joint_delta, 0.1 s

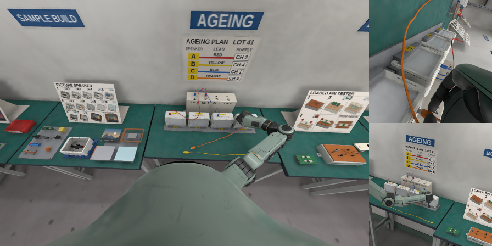R joints 57 38 58 72 -95 -164, 631 -414 918, 93 -5 -37, 4 100 -5, 0, tips 22 42 129, 24 68 131, 8 54 76, -13 51 67. Torso joints 605. Base. Camera 103 -2 1575, 58 -1 -81, -2 -100 0

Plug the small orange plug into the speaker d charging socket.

R500505491506499504501t501508496i501493496m500499500r500500500
